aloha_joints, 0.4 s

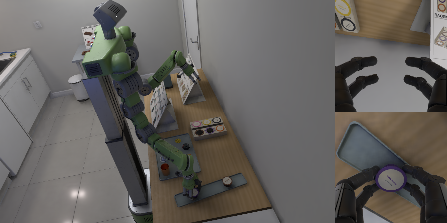R joints 54 -11 24 81 147 108 42, 304 -490 30, 7 -5 -100, 64 77 1, 40, tips 18 -28 146, 18 28 146, -18 28 146, -18 -28 147. L joints 6 -28 58 100 136 123 49, 498 247 292, 50 7 -86, -15 99 0, 46, tips 19 31 131, 18 -31 131, -18 -31 131, -18 31 131. Torso joints 834. Base. Camera 257 -1237 1203, -1 79 -61, 98 -11 -15
[0.108, -0.487, 1.004, 1.745, 2.376, 2.153, 0.853, 0.36, 0.019, 0.031, 0.131, 0.018, -0.031, 0.131, -0.018, -0.031, 0.131, -0.018, 0.031, 0.131, 0.938, -0.194, 0.417, 1.406, 2.570, 1.877, 0.727, 0.32, 0.018, -0.028, 0.146, 0.018, 0.028, 0.146, -0.018, 0.028, 0.146, -0.018, -0.028, 0.147, 0.834, 0.000, 0.000, 0.000]

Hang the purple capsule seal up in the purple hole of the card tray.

[0.108, -0.488, 1.004, 1.745, 2.376, 2.153, 0.853, 0.36, 0.019, 0.031, 0.131, 0.018, -0.031, 0.131, -0.018, -0.031, 0.131, -0.018, 0.031, 0.131, 0.938, -0.219, 0.464, 1.443, 2.527, 1.962, 0.686, 0.28, 0.018, -0.026, 0.146, 0.018, 0.025, 0.145, -0.018, 0.025, 0.145, -0.018, -0.024, 0.146, 0.834, 0.000, 0.000, 0.000]
